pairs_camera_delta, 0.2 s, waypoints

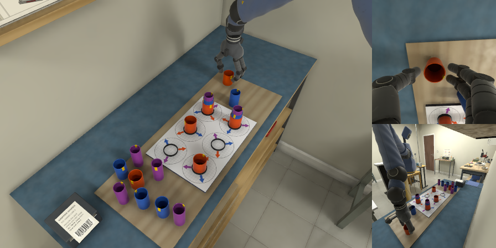R 203 -243 1289, 1 65 76, 74 51 -44, 62, tips 0 -43 177, 15 42 178, -15 41 178. Camera 887, 0 -65 -76

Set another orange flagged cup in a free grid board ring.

position x=+0 y=+0 z=+0 grip=-23 thumb thumb_x=+0 thumb_y=+12 thumb_z=+0 index index_x=+0 index_y=-12 index_z=+0 middle middle_x=+0 middle_y=-12 middle_z=+0
